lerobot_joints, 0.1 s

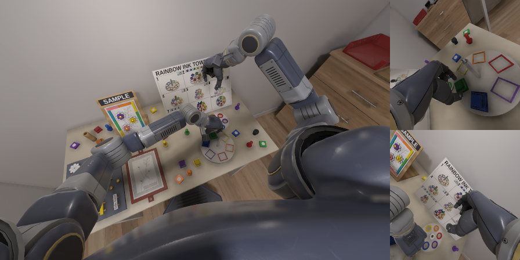R joints 53 71 -60 106 66 -87 16, 503 -200 291, 0 0 -100, 91 42 0, 31, tips 15 15 124, 15 79 125, 6 44 74, -10 40 66, -22 39 60. L joints -5 52 -76 70 62 -51 -21, 393 -203 46, 0 -3 -100, -6 100 -3, 22, tips 15 -21 124, 15 -72 125, 7 -44 63, -10 -41 56, -22 -42 51. Torso joints 617. Base. Head -15 60. Camera 99 -20 661, 48 -13 -87, -26 -96 0
{"right_j1.pos": 53.2, "right_j2.pos": 71.4, "right_j3.pos": -59.8, "right_j4.pos": 105.6, "right_j5.pos": 66.1, "right_j6.pos": -87.4, "right_j7.pos": 15.9, "right_grip.pos": 32, "right_thumb_x.pos": 14.8, "right_thumb_y.pos": 15.3, "right_thumb_z.pos": 124.1, "right_index_x.pos": 15.1, "right_index_y.pos": 78.6, "right_index_z.pos": 125.2, "right_middle_x.pos": 6.2, "right_middle_y.pos": 43.7, "right_middle_z.pos": 74.2, "right_ring_x.pos": -10.0, "right_ring_y.pos": 40.0, "right_ring_z.pos": 66.1, "right_little_x.pos": -21.6, "right_little_y.pos": 39.3, "right_little_z.pos": 59.7, "left_j1.pos": -5.4, "left_j2.pos": 51.7, "left_j3.pos": -75.6, "left_j4.pos": 69.7, "left_j5.pos": 62.2, "left_j6.pos": -51.0, "left_j7.pos": -20.7, "left_grip.pos": 23, "left_thumb_x.pos": 15.1, "left_thumb_y.pos": -21.2, "left_thumb_z.pos": 124.3, "left_index_x.pos": 15.0, "left_index_y.pos": -71.6, "left_index_z.pos": 125.2, "left_middle_x.pos": 6.5, "left_middle_y.pos": -44.4, "left_middle_z.pos": 63.3, "left_ring_x.pos": -10.1, "left_ring_y.pos": -41.5, "left_ring_z.pos": 56.2, "left_little_x.pos": -21.7, "left_little_y.pos": -41.9, "left_little_z.pos": 50.8, "t1.pos": 617.1, "forward.pos": 0.0, "left.pos": 0.0, "turn_left.pos": 0.0, "pan.pos": -15.4, "tilt.pos": 60.0}

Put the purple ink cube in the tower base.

{"right_j1.pos": 53.1, "right_j2.pos": 71.4, "right_j3.pos": -59.8, "right_j4.pos": 105.7, "right_j5.pos": 66.1, "right_j6.pos": -87.4, "right_j7.pos": 16.1, "right_grip.pos": 32, "right_thumb_x.pos": 14.7, "right_thumb_y.pos": 15.4, "right_thumb_z.pos": 124.1, "right_index_x.pos": 15.1, "right_index_y.pos": 78.6, "right_index_z.pos": 125.2, "right_middle_x.pos": 6.2, "right_middle_y.pos": 43.7, "right_middle_z.pos": 73.5, "right_ring_x.pos": -10.1, "right_ring_y.pos": 40.2, "right_ring_z.pos": 65.3, "right_little_x.pos": -21.4, "right_little_y.pos": 39.3, "right_little_z.pos": 59.8, "left_j1.pos": 2.6, "left_j2.pos": 49.4, "left_j3.pos": -77.5, "left_j4.pos": 79.2, "left_j5.pos": 59.3, "left_j6.pos": -54.8, "left_j7.pos": -18.4, "left_grip.pos": 31, "left_thumb_x.pos": 15.1, "left_thumb_y.pos": -15.3, "left_thumb_z.pos": 124.3, "left_index_x.pos": 15.0, "left_index_y.pos": -77.3, "left_index_z.pos": 125.1, "left_middle_x.pos": 6.5, "left_middle_y.pos": -43.4, "left_middle_z.pos": 70.3, "left_ring_x.pos": -10.1, "left_ring_y.pos": -40.5, "left_ring_z.pos": 59.3, "left_little_x.pos": -21.7, "left_little_y.pos": -40.9, "left_little_z.pos": 53.8, "t1.pos": 617.2, "forward.pos": -0.1, "left.pos": -0.1, "turn_left.pos": 0.0, "pan.pos": -15.3, "tilt.pos": 60.0}
